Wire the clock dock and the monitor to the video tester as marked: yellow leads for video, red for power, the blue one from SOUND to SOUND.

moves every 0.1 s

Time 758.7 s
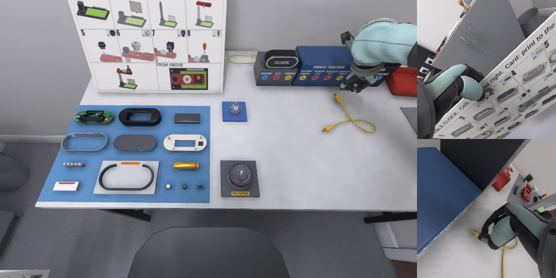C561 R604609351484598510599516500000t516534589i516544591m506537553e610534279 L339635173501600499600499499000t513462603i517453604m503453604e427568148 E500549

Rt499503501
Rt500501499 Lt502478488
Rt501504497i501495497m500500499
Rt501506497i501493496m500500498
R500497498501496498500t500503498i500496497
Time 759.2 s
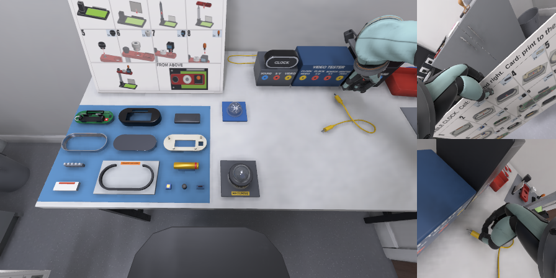C561 R604607349484598510599516500000t515534590i516543592m506536561e611533279 L339635173501600499600499499000t513462603i517453604m503453604e427568148 E500549

R499495496503491494500t500496501i499504499m499500500
R499495494504488493500t500490501i499512499m500500502
R498498494504487493500t500489500i499513500m500500502 L500498499
R499505495504489493500i499509501
R499514497503491495500
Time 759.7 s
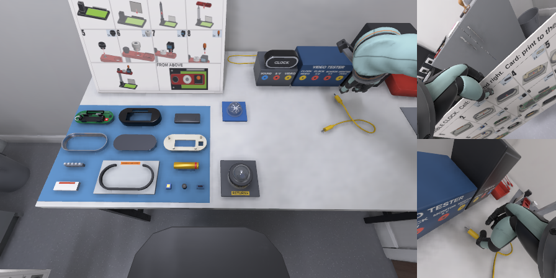C561 R603607347494599514598503520009t515524590i515555591m505536562e614533275 L339635173501600499600499499000t513462603i517453604m503453604e427568148 E500549

R499513498502494497500
hold
hold
hold
hold
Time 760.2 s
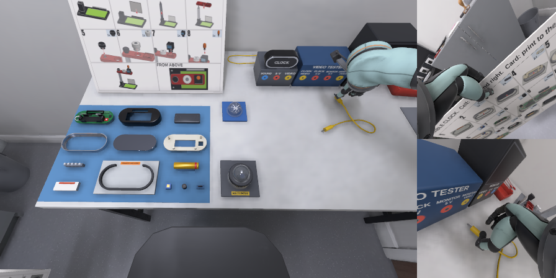C561 R603610347496599516597500525011t515523590i515556592m505536562e614534275 L338635173501600499600499499000t513462603i517453604m503453604e427568148 E500549

hold
R501499500
hold
R501499500
hold
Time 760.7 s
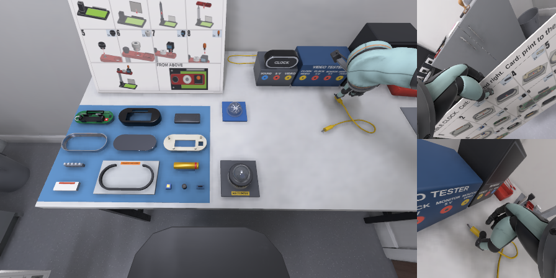C561 R604611347496599516597500525011t515523590i515556592m505536562e614535275 L338635173501600499600499499000t513462603i517453604m503453604e427568148 E500549

hold
R498504500500506500500
R497509500500511500500
R498511500499508500500
R499510500500504500500
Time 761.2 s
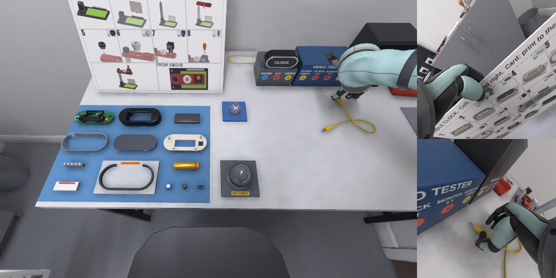C561 R603614347498599515599500515011t515523590i515556592m505536562e612537278 L339635173501600499600499499000t513462603i517453604m503453604e427568148 E500549

R499509499500502500500
R500508499
R500504499
hold
hold
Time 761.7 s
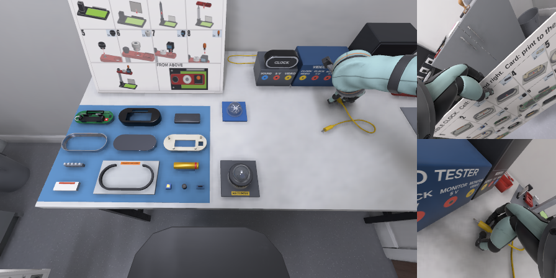C561 R602618347498599515599500513011t515523590i515556592m505536562e610539280 L338635173501600499600499499000t513462603i517453604m503453604e427568148 E500549

hold
Rt500505500i500495500
hold
Ri500495500
Ri501495500
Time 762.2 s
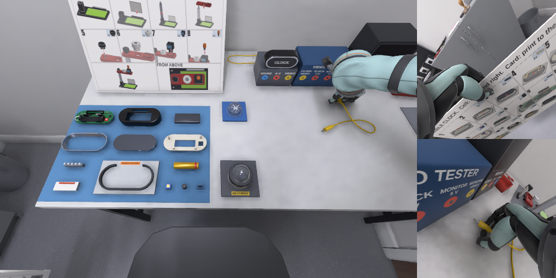C561 R602618348498599515599500513004t515527590i515551592m505536562e611539280 L338635173501600499600499499000t513462603i517453604m503453604e427568148 E500549

Ri501495500
Rt500498500i500498499
R501499499t500500499i500498498
Rt501503498i501497497m500500498
R500499499t501505498i501496498m500500497
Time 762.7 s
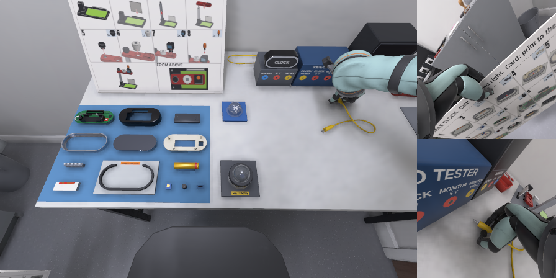C561 R603618347498599515599500513004t514526590i515548591m505536562e611539280 L338635173501600499600499499000t513462603i517453604m503453604e427568148 E500549

R500500499
Rt500506498i500495499m500500497
hold
Ri501495498m500500497
R500500499t501506498i501494498
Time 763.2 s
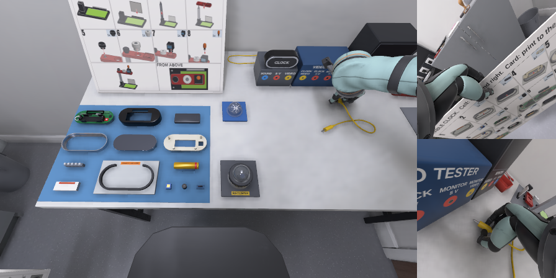C561 R603618347498599515599500513002t514528590i515547591m506537557e611539280 L339635173501600499600499499000t513462603i517453604m503453604e427568148 E500549

Rm500500497
hold
R500499500
Rm500501498
hold
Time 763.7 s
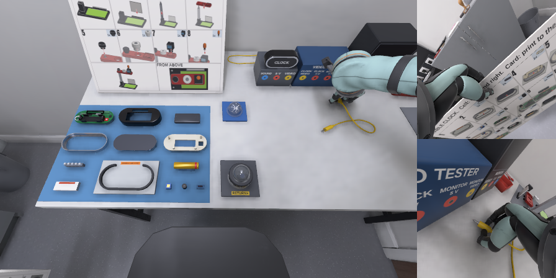C561 R603618348498599515599500513002t515528590i515547592m506537554e611539280 L339635173501600499600499499000t513462603i517453604m503453604e427568148 E500549

R500500499
hold
R500499499
hold
hold
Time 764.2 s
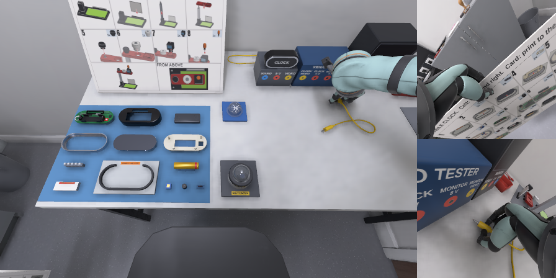C561 R603618348498599515599500513002t515528590i515547592m506538553e611539280 L339635173501600499600499499000t513462603i517453604m503453604e427568148 E500549

R500493499
R501487499
R501481499500501501500
R503477498500502502500
R511472496500504504500
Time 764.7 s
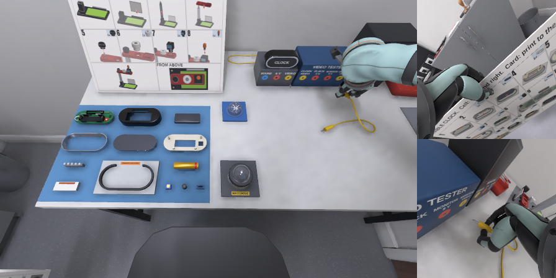C561 R604610347496599515599502511002t515528590i515547592m506538553e612535278 L339635173501600499600499499000t513462603i517453604m503453604e427568148 E500549

R519473495500505506500
R527487499500507508500
R530503505500508509500
R521511512500506506500
R509512515500503503500
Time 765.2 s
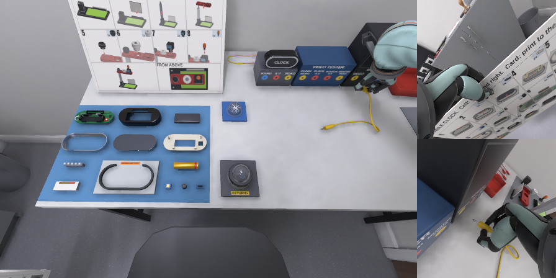C561 R615608349486598516599515500002t515528590i515547592m506538553e615535274 L338635173501600499600499499000t513462603i517453604m503453604e427568148 E500549

R502507510
hold
hold
hold
hold
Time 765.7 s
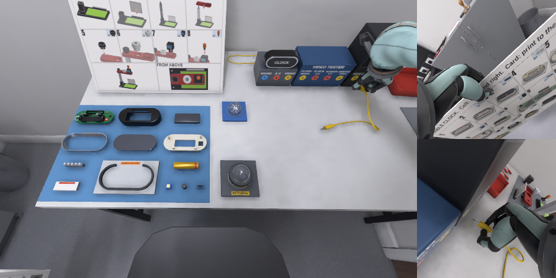C561 R616610352485598516599515499002t515528590i515547592m506538553e613537276 L338635173501600499600499499000t513462603i517453604m503453604e427568148 E500549

hold
hold
R500499501503502500500
R500500503505504500500
R500501504506505500500
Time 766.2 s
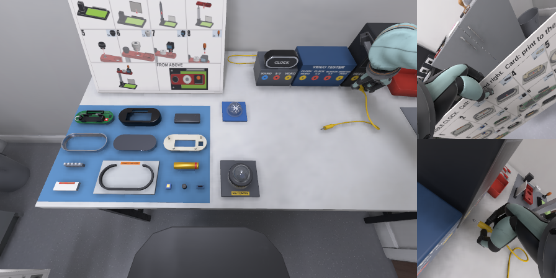C561 R616610353486597521599515496002t515528590i515547592m506538553e613537276 L338635173501600499600499499000t513462603i517453604m503453604e427568148 E500549

R500501504506505500500
R500500504505503500500
R500498504
R500498504501501500500
R500499504 Lt502477488i500517491
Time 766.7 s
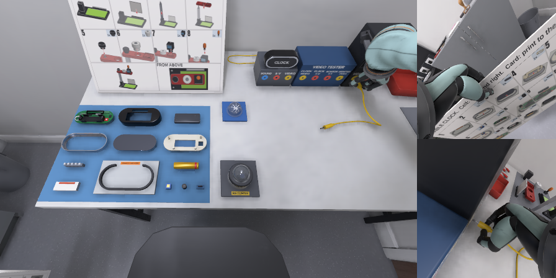C561 R616610356487595528598516493002t515528590i515547592m506538553e613538277 L338635173501600499600499499000t513462603i517453604m503453604e427568148 E500549

R500499504
R500498504
R500498503
R501499504
hold
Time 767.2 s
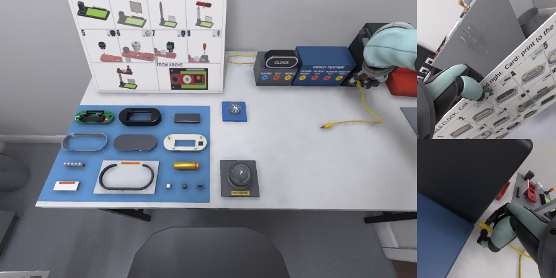C561 R616610358487595528598516493002t514528590i515547592m506538553e611539279 L338635173501600499600499499000t512462603i515453604m503453604e427568148 E500549

R500499502
hold
hold
hold
R500499503t503508497i502493496
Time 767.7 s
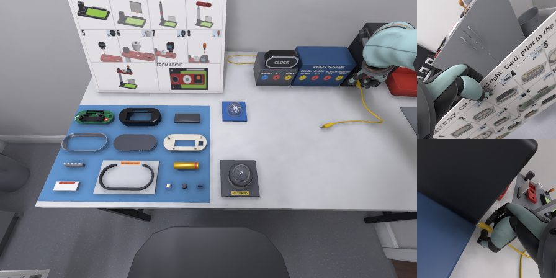C561 R616610359487595528598516493002t514528590i515547592m506538553e611539279 L338635173501600499600499499000t512462603i515453604m503453604e427568148 E500549

R500499506t503512494i502489493
R500498508t504515493i503486491
R500498508t504515493i502486491
R500497508i502486491
R500496509
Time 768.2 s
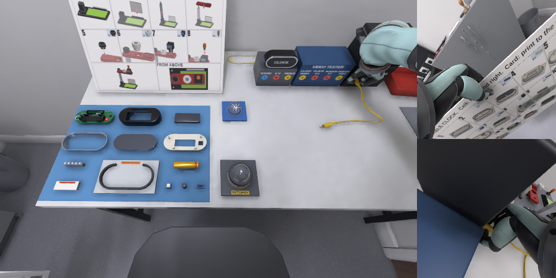C561 R616611362487595528598516493000t513530589i516545592m506538553e609541282 L338635173501600500600499499000t512462603i515453604m503453604e427568149 E500549

hold
hold
R500496502
R500496500
R500496498
